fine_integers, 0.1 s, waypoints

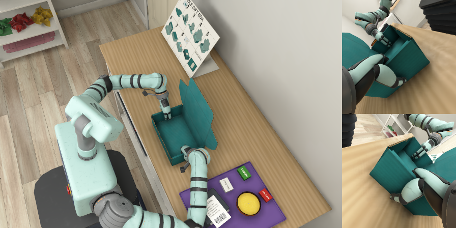R 462 -40 856, 0 0 -100, 2 100 0, 8, tips 13 22 104, 18 43 105, 4 43 106. L 466 201 868, 0 -6 -100, -4 100 -6, 6, tips 12 -29 104, 18 -46 105, 3 -47 106. Base. Camera 142 -561 2202, 23 49 -84, 91 -41 1
46247,-4017,85577,309,31405,4,806,1257,2196,10418,1783,4273,10477,385,4252,10585,46572,20149,86810,-672,31362,-931,553,1236,-2861,10406,1793,-4617,10529,316,-4731,10554,0,0,0

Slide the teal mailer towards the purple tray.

46279,-3998,85563,206,31432,-88,981,1257,2037,10408,1790,4355,10475,392,4227,10570,46613,20178,86755,-681,31371,-896,390,1254,-2770,10404,1770,-4683,10528,327,-4803,10548,56,-101,6
